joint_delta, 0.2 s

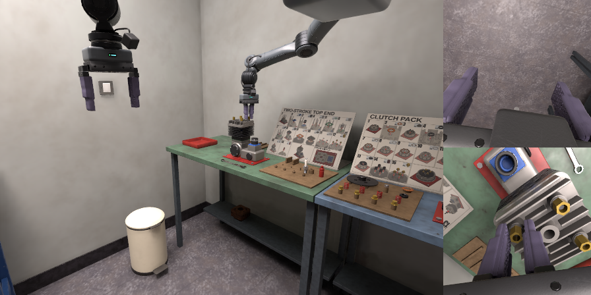R joints 53 35 -59 54 -77 -27 124, 553 -348 231, 0 0 -100, 45 89 0, 19. L joints 8 84 -22 117 -80 -11 118, 325 458 361, 0 0 -100, 0 -100 0, 94. Torso joints 699. Base. Camera -265 686 403, 68 -68 -25, -71 -70 -1

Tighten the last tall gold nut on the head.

R519505457501511529288508 B500500500
